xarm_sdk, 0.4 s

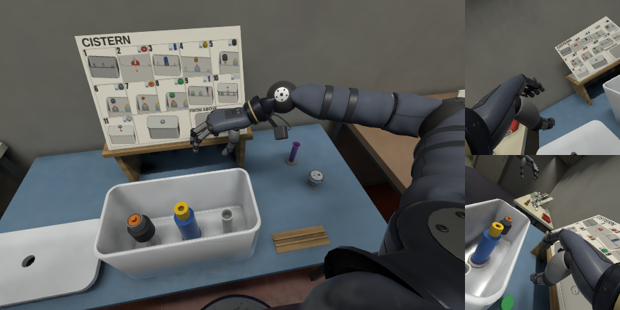R 483 -148 254, 12 39 -91, 31 86 41, 66, tips 15 6 124, 24 88 126, 7 87 125, -10 40 66, -22 40 59. L 428 381 364, 47 -36 -81, -77 28 -57, 65, tips 15 -6 124, 21 -86 126, 4 -87 126, -13 -87 122, -27 -87 110. Base. Head -26 49. Camera 119 -35 667, 59 -28 -76, -44 -90 0
right.set_servo_cartesian([483.1, -147.8, 254.0, 156.0, -0.8, 160.7])
right.set_gripper_position(585)
right.move_thumb(14.7, 6.4, 124.1)
right.move_index(23.8, 87.5, 125.6)
right.move_middle(6.7, 87.4, 125.1)
right.move_ring(-9.7, 40.2, 65.7)
right.move_little(-21.6, 39.6, 59.3)
left.set_servo_cartesian([428.3, 380.8, 364.4, -144.5, -8.3, -115.8])
left.set_gripper_position(578)
left.move_thumb(15.1, -6.5, 124.1)
left.move_index(20.7, -86.4, 125.9)
left.move_middle(3.9, -87.0, 125.6)
left.move_ring(-12.6, -87.1, 121.9)
left.move_little(-27.0, -87.3, 109.7)
base.move(0.0, 0.0, 0.0)
head.move(-25.9, 49.3)

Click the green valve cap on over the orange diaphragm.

right.set_servo_cartesian([484.8, -162.2, 180.5, 157.7, 0.4, 160.4])
right.set_gripper_position(581)
right.move_thumb(14.8, 6.5, 124.2)
right.move_index(23.8, 87.7, 125.6)
right.move_middle(6.7, 87.5, 125.1)
right.move_ring(-9.7, 40.2, 65.6)
right.move_little(-21.1, 39.6, 58.6)
left.set_servo_cartesian([428.8, 381.6, 363.8, -144.6, -8.3, -115.8])
left.move_middle(3.8, -86.8, 125.6)
left.move_ring(-12.6, -86.9, 121.9)
left.move_little(-27.0, -89.4, 108.9)
head.move(-25.7, 49.3)
